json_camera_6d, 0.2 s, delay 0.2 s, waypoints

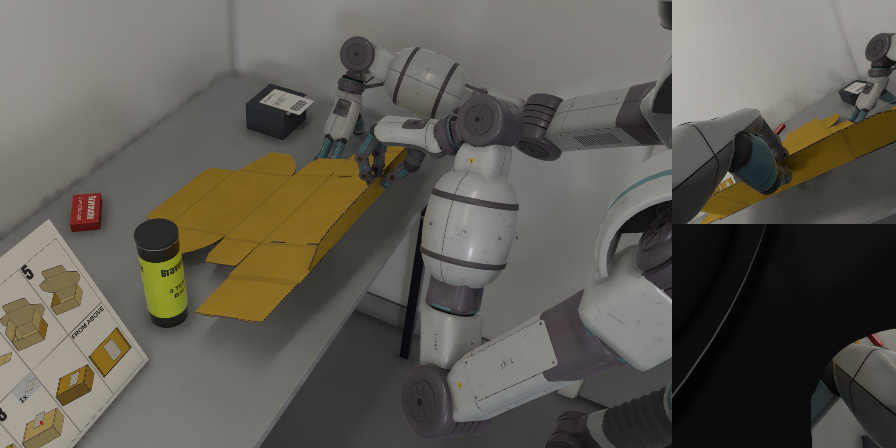R 19 -150 1731, 1 71 70, -49 61 -62, 119, tips 24 -37 141, 37 178 119, 7 189 126. L 81 -86 1293, -31 64 70, 86 51 -9, 0, tips 21 -46 153, 29 -63 154, 5 -66 154. Base. Camera 1810, 4 -76 -65
{"right": {"position": [0.019, -0.150, 1.731], "rotation": [0.869, 0.342, -0.358, -0.495, 0.613, -0.616], "gripper": 0.119, "thumb": [0.024, -0.037, 0.141], "index": [0.037, 0.178, 0.119], "middle": [0.007, 0.189, 0.126]}, "left": {"position": [0.081, -0.086, 1.293], "rotation": [0.414, -0.574, 0.706, 0.856, 0.510, -0.087], "gripper": 0.000, "thumb": [0.021, -0.046, 0.153], "index": [0.029, -0.063, 0.154], "middle": [0.005, -0.066, 0.154]}, "base": [0.000, 0.000, 0.000]}

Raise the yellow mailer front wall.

{"right": {"position": [0.004, -0.135, 1.712], "rotation": [0.869, 0.346, -0.353, -0.494, 0.609, -0.620], "gripper": 0.119, "thumb": [0.024, -0.039, 0.140], "index": [0.038, 0.177, 0.120], "middle": [0.007, 0.189, 0.126]}, "left": {"position": [0.081, -0.086, 1.293], "rotation": [0.423, -0.572, 0.703, 0.849, 0.520, -0.088], "gripper": 0.000, "thumb": [0.025, -0.067, 0.145], "index": [0.029, -0.046, 0.147], "middle": [0.006, -0.060, 0.151]}, "base": [0.000, 0.000, 0.000]}
